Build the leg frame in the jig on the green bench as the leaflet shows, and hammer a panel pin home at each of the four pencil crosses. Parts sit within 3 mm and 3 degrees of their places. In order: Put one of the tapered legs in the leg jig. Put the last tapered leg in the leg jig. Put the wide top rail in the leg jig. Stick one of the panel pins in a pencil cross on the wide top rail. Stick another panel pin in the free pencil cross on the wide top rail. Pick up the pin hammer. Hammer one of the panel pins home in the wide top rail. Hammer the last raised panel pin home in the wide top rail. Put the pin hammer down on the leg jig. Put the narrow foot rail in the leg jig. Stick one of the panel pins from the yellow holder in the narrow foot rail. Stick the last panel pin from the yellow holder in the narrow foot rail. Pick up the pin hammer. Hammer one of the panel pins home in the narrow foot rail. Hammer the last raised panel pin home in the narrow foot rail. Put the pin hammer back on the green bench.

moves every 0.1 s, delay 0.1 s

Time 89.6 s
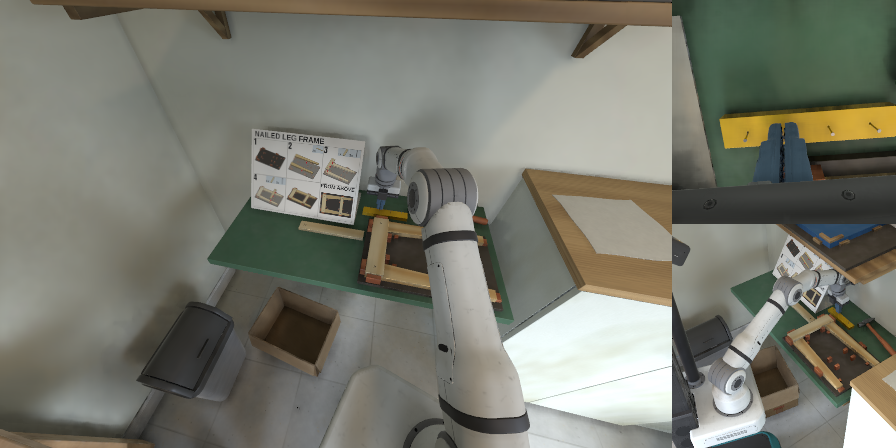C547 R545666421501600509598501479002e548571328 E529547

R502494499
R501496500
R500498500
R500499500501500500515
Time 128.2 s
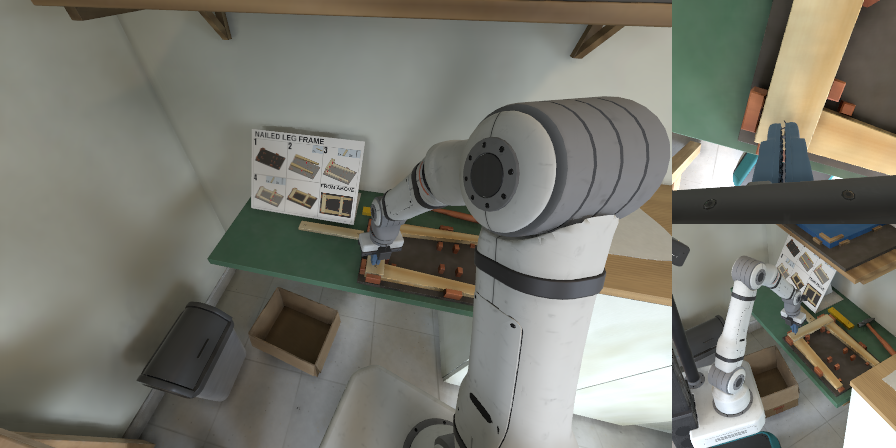C547 R532659353499600507599500516002e543529288 E529547

hold
R500499500
R499498500
R499498501
R500499502
R501499502
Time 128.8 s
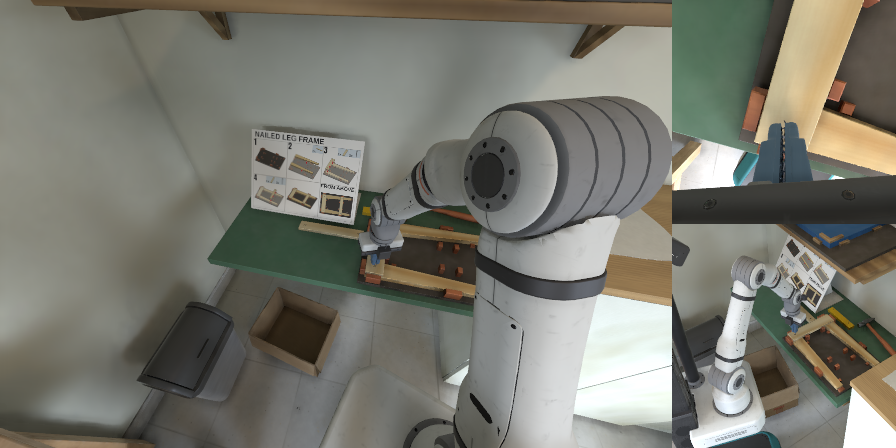C547 R532658354499600507599500516002e543529288 E529547

R501499503
hold
hold
hold
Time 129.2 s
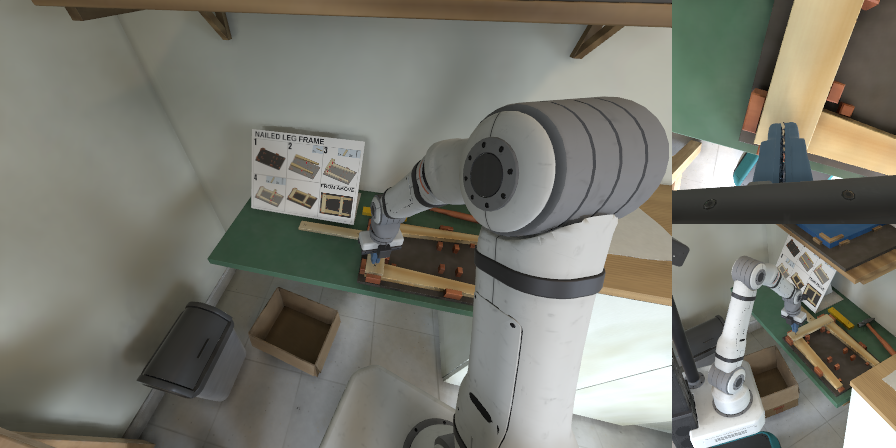C547 R532658354498600506599501516002e543529289 E529547

hold
hold
R501500503
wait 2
R500500500
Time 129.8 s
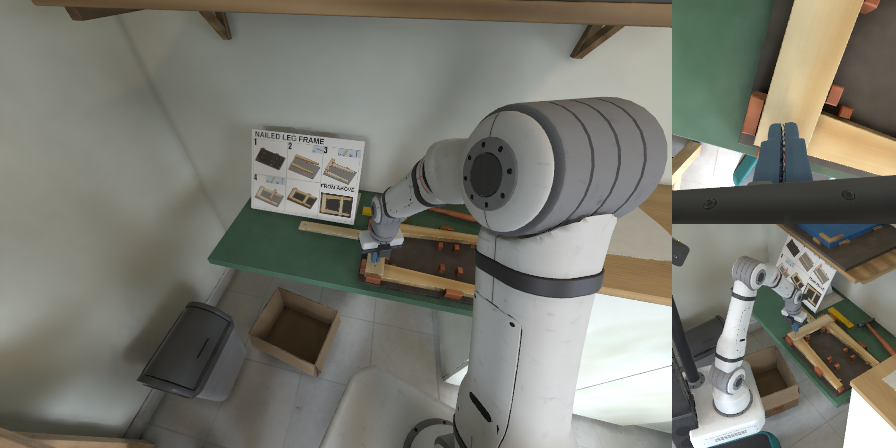C547 R532658355498600507599500516002e543529289 E529547

hold
hold
hold
R500496499501500500500
R501492499
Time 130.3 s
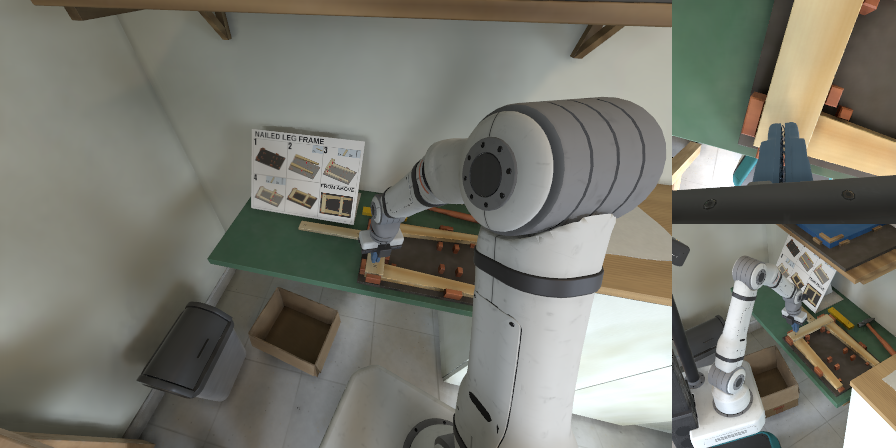C547 R532658355499600507599500516002e543529289 E529547

R501493498
R500497499
hold
hold
